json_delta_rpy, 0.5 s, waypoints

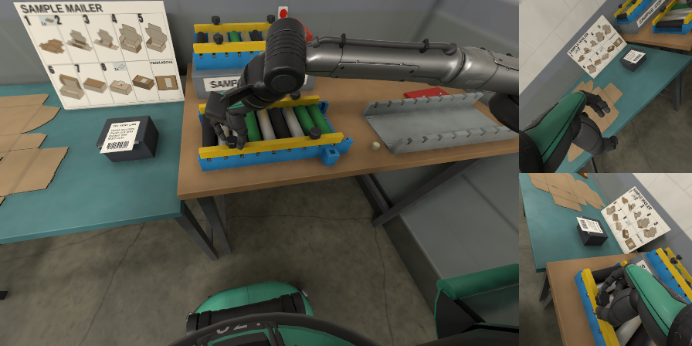R 460 -11 944, 0 0 -100, 76 64 0, 20, tips 13 22 125, 19 69 126, 7 45 70, -10 42 62, -22 41 56. L 274 559 1063, 1 0 -100, -98 19 -1, 46, tips 15 -16 124, 24 -78 126, 7 -77 125, -10 -40 66, -22 -39 59. Base. Head -10 45. Camera 151 -14 1243, 57 -12 -81, -17 -98 3

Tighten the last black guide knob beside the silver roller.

{"right": {"position": {"x": 0.3, "y": -0.3, "z": -0.1}, "grip": 0.00, "thumb": {"thumb_x": -7.9, "thumb_y": 17.1, "thumb_z": -0.8}, "index": {"index_x": 8.1, "index_y": -17.5, "index_z": -2.3}, "middle": {"middle_x": 0.0, "middle_y": 0.0, "middle_z": 0.1}, "ring": {"ring_x": 0.0, "ring_y": 0.0, "ring_z": -0.4}, "little": {"little_x": 0.3, "little_y": 0.0, "little_z": -0.4}}, "left": {"position": {"x": 0.3, "y": -0.3, "z": 0.0}, "thumb": {"thumb_x": 0.2, "thumb_y": -0.7, "thumb_z": 0.0}, "index": {"index_x": 0.0, "index_y": -0.1, "index_z": 0.0}, "middle": {"middle_x": 0.0, "middle_y": 0.1, "middle_z": 0.0}, "ring": {"ring_x": 0.0, "ring_y": 0.0, "ring_z": -0.1}, "little": {"little_x": 0.3, "little_y": -0.1, "little_z": -0.7}}, "base": {"forward": 0.1, "left": 0.0, "turn_left": 0.0}, "head": {"pan": -0.2, "tilt": 0.0}}
